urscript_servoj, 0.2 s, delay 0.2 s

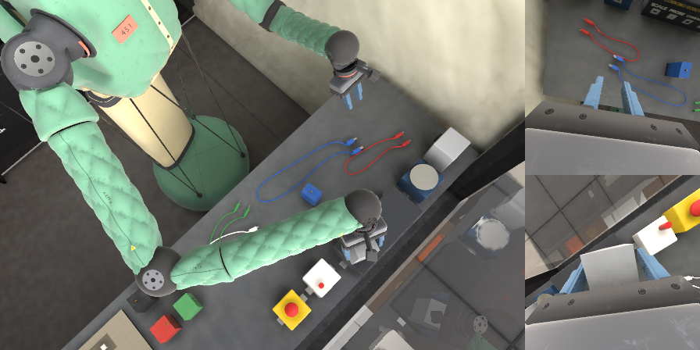R joints 60 35 -63 88 45 -96 85, 915 -237 236, 26 -23 -94, -66 -75 0, 84. L joints 23 21 -22 118 28 -109 14, 721 164 240, 32 -11 -94, -34 -94 0, 33. Torso joints 900. Base. Camera 825 -440 1336, -22 24 -95, 89 44 -9
servoj([1.0488, 0.6058, -1.1015, 1.5377, 0.7805, -1.6706, 1.4899]) # right
rq_move(61) # right
servoj([0.4082, 0.3582, -0.3818, 2.0649, 0.4916, -1.9062, 0.2466]) # left
rq_move(178) # left
set_torso([0.900])
set_base([0.000, 0.000, 0.0000])

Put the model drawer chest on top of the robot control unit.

servoj([1.0751, 0.6162, -1.0993, 1.5879, 0.8071, -1.7182, 1.5140]) # right
set_base([0.000, 0.000, 0.0003])
